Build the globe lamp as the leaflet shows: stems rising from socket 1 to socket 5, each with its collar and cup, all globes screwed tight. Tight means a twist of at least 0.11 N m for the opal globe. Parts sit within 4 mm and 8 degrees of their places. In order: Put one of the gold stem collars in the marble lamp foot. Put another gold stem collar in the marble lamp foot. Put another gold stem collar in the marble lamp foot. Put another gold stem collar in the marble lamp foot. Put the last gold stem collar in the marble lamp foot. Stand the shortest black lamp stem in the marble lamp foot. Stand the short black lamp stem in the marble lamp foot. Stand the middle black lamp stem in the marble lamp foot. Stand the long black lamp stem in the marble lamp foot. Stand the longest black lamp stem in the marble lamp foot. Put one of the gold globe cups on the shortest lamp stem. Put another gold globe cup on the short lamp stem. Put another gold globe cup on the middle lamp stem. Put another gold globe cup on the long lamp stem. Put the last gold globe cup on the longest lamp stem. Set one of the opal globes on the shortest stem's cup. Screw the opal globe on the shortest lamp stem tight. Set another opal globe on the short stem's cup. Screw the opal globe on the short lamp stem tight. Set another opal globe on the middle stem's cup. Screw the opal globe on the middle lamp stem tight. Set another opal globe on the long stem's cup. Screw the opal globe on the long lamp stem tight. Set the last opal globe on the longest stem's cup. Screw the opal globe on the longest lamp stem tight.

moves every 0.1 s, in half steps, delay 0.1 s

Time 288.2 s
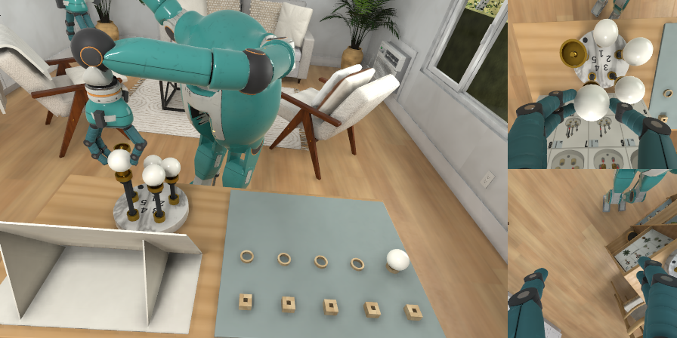C538 R369578501500600499580499440126t500425646i512574647m488574647e375521576 L434603384500600500599500490044t500531645i512470646m488470646e504556408

L501506499
L500508500
L500510500
hold
hold
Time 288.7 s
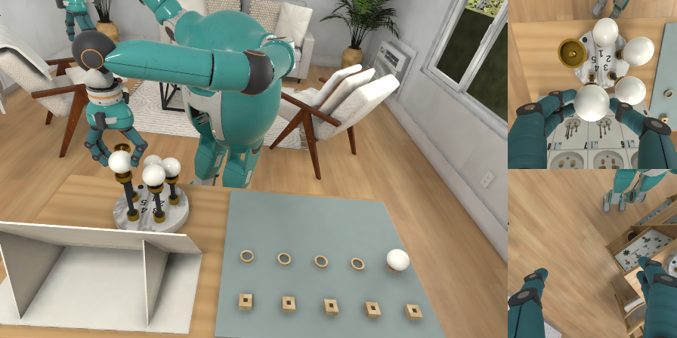C538 R369578501500600499580499440126t500425646i512574647m488574647e375521576 L435604384500600500599500490044t500531645i512470646m488470646e504557408

hold
L500504500500544500500t500482495i500514497m500514497
L500504500500590500500t500479494i500516496m500516497
L500504500501606501500
L500504500501608501500i500517496
L500504500500608500500m500516496
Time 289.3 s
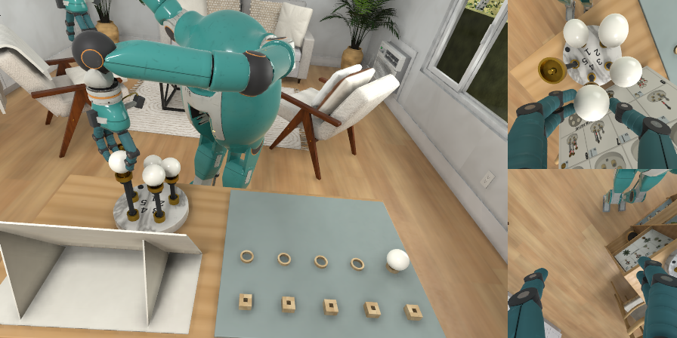C538 R369578501500600499580499440126t500425646i512574647m488574647e375521576 L435604384500600500574500433043t500531645i512470646m488470646e504557408

L500506500500608500500
L499506501501608501500
L500504500501608501500
L500504500500608500500
L500504500501606499500
